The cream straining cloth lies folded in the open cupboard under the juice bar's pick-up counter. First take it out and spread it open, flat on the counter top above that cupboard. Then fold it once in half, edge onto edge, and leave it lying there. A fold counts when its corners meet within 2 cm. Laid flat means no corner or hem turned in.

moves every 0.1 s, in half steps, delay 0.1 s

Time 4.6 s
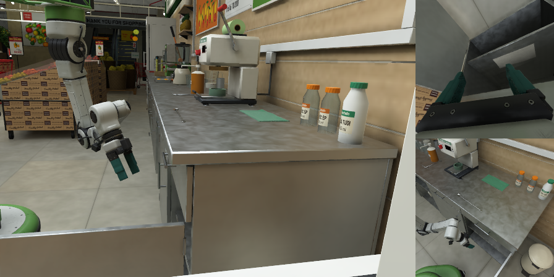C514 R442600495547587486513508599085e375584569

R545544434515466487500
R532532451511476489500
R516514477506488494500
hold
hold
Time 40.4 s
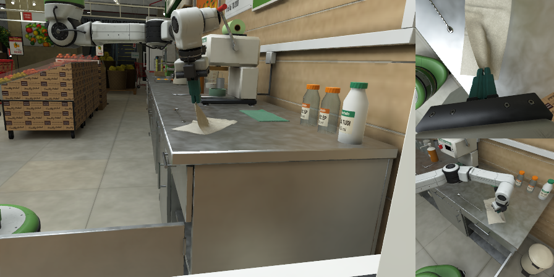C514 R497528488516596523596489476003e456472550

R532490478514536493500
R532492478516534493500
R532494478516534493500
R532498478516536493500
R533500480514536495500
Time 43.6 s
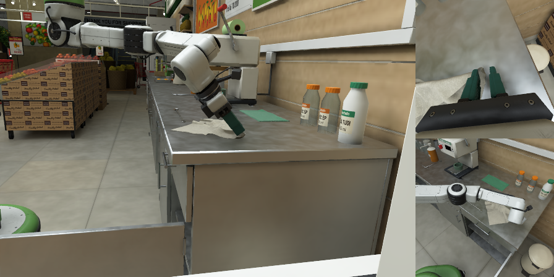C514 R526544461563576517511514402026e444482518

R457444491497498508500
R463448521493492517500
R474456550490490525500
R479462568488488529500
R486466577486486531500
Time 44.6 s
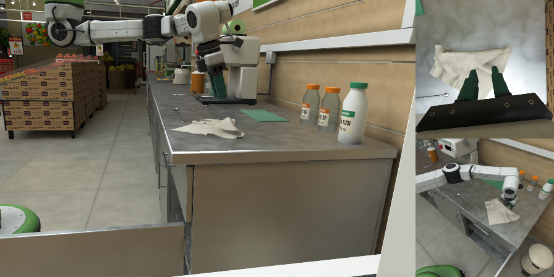C514 R514522487523597508525502403031e456471551

R486466575486486533500
R483464573486486533503
R483464573486486533500
R485464573486488533500
R485464571486488533500
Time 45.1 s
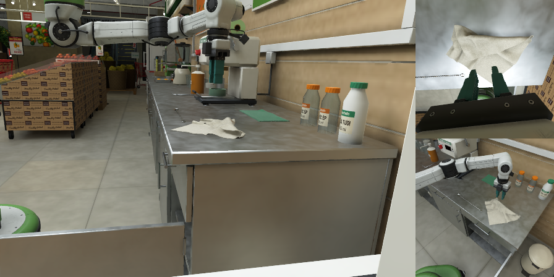C514 R510513506494600496536499407031e457471566

R483462571488488533500
R483462571488488531500
R485464567488488529500e499492534
R491478543491492519500e498488524
R497490516497496508500
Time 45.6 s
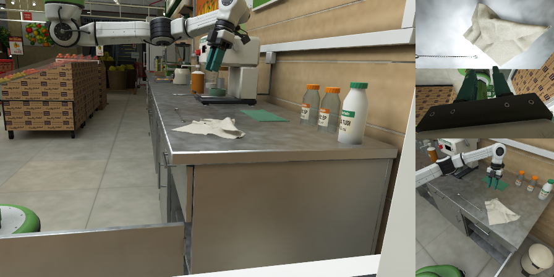C514 R506505522471594484545499411034e456470575

hold
hold
hold
R495540490507490491500
R493580484515480483500
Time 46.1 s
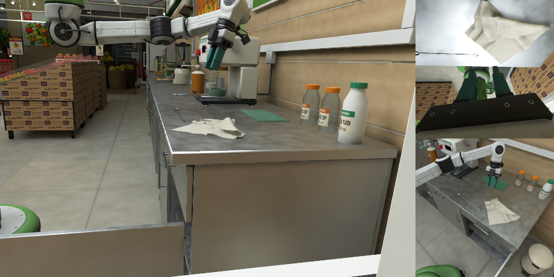C514 R506507522472595485548500412034e456471576

R491602481518474479500
R491596481516472477500
R489596481516472477500e494540525
R491596485516474479500e493534517
R491592485513480483500e496532504
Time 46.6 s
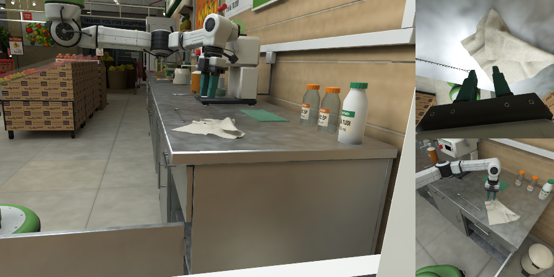C514 R503533517494600496568502426034e455483583

R493586488509484487500
R496572494505492492500
R498556498
R500532500500500500500
hold
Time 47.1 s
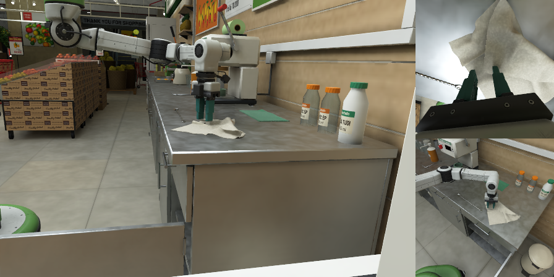C514 R502550516500600501573501431034e454490582

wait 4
R500498500
hold
R500498500
hold
hold
R500500502
R500504504
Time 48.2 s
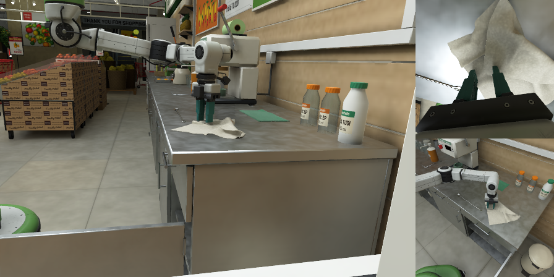C514 R503550516500600501573501431034e454490582

R500508504
R500510502
R502510502
R500510502
R500510500
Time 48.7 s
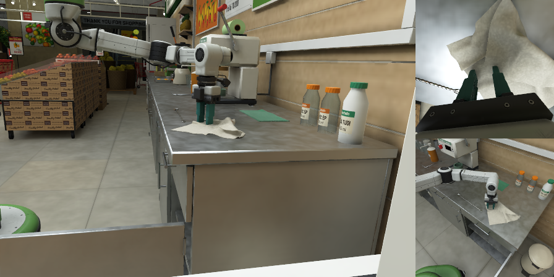C514 R503552517500600500573500431034e454492583

R500500500
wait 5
R502500498500500500492
R504500496500500500490
R504500494500500500490
R504500494
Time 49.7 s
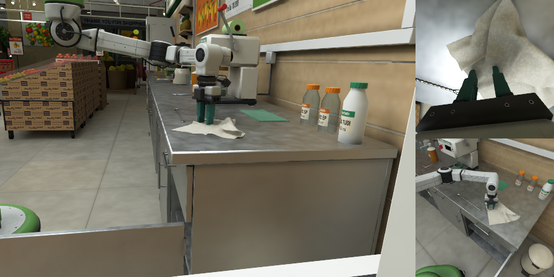C514 R503552516500600500573500431033e454492582

R506500496500500500490
R506500496500500500490
R506500496500500500491
R506500496500500500493
R506500496
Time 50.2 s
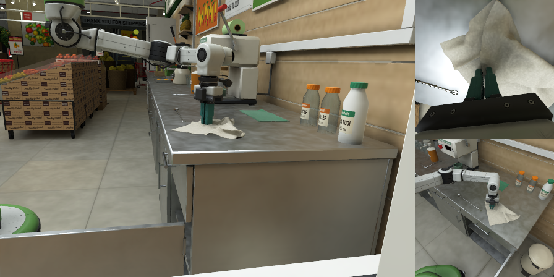C514 R505552515500600500573501431006e455491580

R504502494500500500495
hold
hold
hold
R514472501496490498500
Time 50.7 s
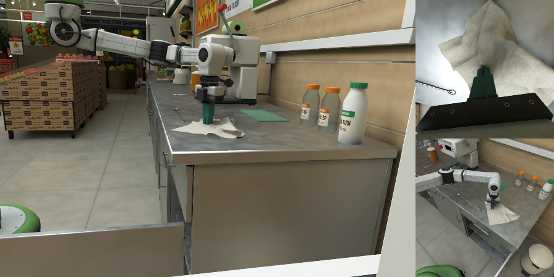C514 R505552514500600500573501431002e455491579

R530444502490480499500
R538438501484472499500
R538454501482468497500
R540464501482466497500
R544468501482466497500
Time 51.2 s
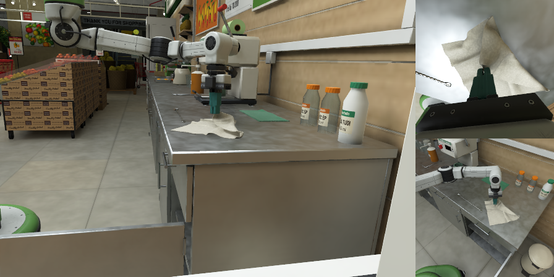C514 R513540514502599489585493449002e455488580

R544476501482468497500
R542480501484468497500
R542484501484466497500e500496502
R542488501482466497500e500498504
R542490501482466497500
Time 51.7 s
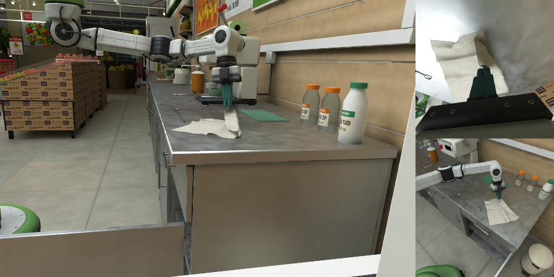C514 R525535515509597476596485478002e455487580

R542492501482466497500
R544494501482466497500
R544498501482466497500
R542500501482468495500
R542500501482468495500
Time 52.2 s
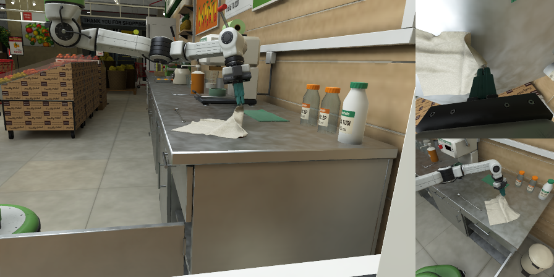C514 R536533515520591465598483510002e455489580

R544502503482466497500
R542506501482466497500
R542512501482466497500
R544514503482466497500
R544520501482466497500
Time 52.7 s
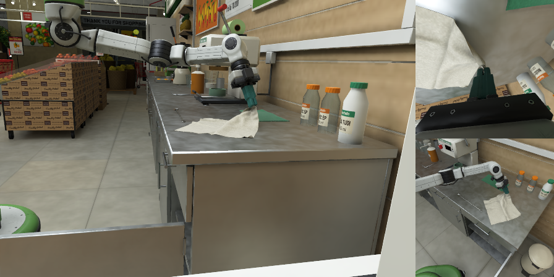C514 R547535515533584458590485541002e455493578

R542524501484466497500
R538534499486470497500
R534540499486474497500
R526544502490480497500
R518538501492486499500
